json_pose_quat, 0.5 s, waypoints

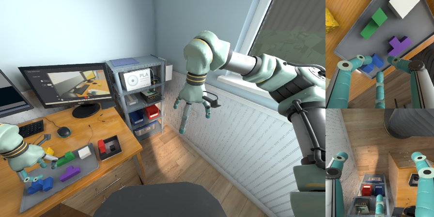R 433 -130 315, 0 0 -100, 0 100 0, 142, tips 0 -82 147, 71 41 147, -71 41 147. L 361 506 98, 0 0 -100, 34 -94 0, 39, tips 0 27 147, 24 -14 146, -24 -13 146. Base. Camera 111 -4 612, 79 -5 -62, -7 -100 0
{"right": {"position": [0.433, -0.130, 0.315], "rotation": [0.002, -0.001, -1.000, 0.000], "gripper": 0.142, "thumb": [0.000, -0.082, 0.147], "index": [0.071, 0.041, 0.147], "middle": [-0.071, 0.041, 0.147]}, "left": {"position": [0.361, 0.506, 0.098], "rotation": [0.001, -0.985, -0.172, 0.000], "gripper": 0.039, "thumb": [0.000, 0.027, 0.147], "index": [0.024, -0.014, 0.146], "middle": [-0.024, -0.013, 0.146]}, "base": [0.000, 0.000, 0.000]}

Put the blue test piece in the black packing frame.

{"right": {"rotation": [0.001, -0.001, -1.000, -0.001]}, "left": {"position": [0.330, 0.544, 0.088], "rotation": [0.000, -0.957, -0.289, 0.001], "thumb": [0.000, 0.028, 0.147]}}
